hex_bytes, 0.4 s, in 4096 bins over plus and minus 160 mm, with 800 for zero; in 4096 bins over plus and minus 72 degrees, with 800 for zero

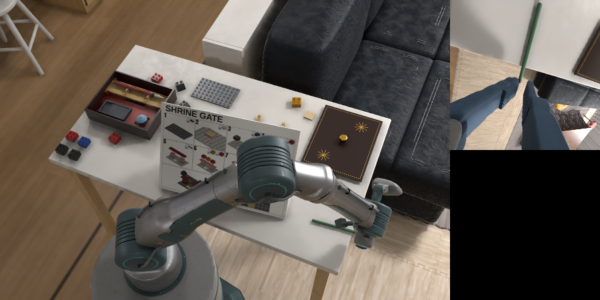R 310 1316 605, 13 93 33, 34 -36 87, 14. Base. Camera 1376, -6 82 56, 100 7 0

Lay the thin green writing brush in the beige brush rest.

78F7EE7FE8028177DFD98800800800
